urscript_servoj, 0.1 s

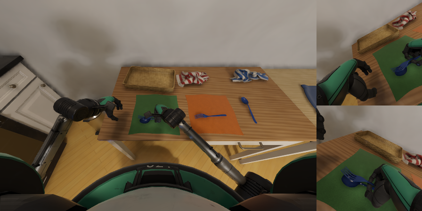R joints 5 18 -41 115 2 -65 49, 388 17 842, -2 31 -95, 100 7 0, 0, tips 18 39 106, 19 51 107, 7 44 67, -10 41 60, -21 41 55. L joints -14 32 -2 140 25 -79 29, 364 198 935, -1 -17 -98, -100 1 0, 47, tips 15 -16 124, 23 -78 125, 6 -78 125, -10 -40 66, -21 -39 59. Torso joints 330. Base. Head 0 52. Camera 95 0 1377, 58 0 -82, 0 -100 0
servoj([0.0861, 0.3184, -0.7188, 2.0070, 0.0305, -1.1415, 0.8630]) # right
rq_move(255) # right
set_thumb([0.018, 0.039, 0.106]) # right
set_index([0.019, 0.051, 0.107]) # right
set_middle([0.007, 0.044, 0.067]) # right
set_ring([-0.010, 0.041, 0.060]) # right
set_little([-0.021, 0.041, 0.055]) # right
servoj([-0.2416, 0.5563, -0.0279, 2.4400, 0.4297, -1.3703, 0.5143]) # left
rq_move(131) # left
set_thumb([0.015, -0.016, 0.124]) # left
set_index([0.023, -0.078, 0.125]) # left
set_middle([0.006, -0.078, 0.125]) # left
set_ring([-0.010, -0.040, 0.066]) # left
set_little([-0.021, -0.039, 0.059]) # left
set_torso([0.330])
set_base([0.000, 0.000, 0.0000])
set_head([-0.0011, 0.9063])

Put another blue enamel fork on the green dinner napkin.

servoj([0.0835, 0.3165, -0.7215, 2.0046, 0.0255, -1.1381, 0.8649]) # right
set_thumb([0.018, 0.041, 0.105]) # right
set_index([0.020, 0.048, 0.106]) # right
set_index([0.024, -0.078, 0.126]) # left
set_little([-0.022, -0.039, 0.059]) # left
set_head([0.0004, 0.9052])
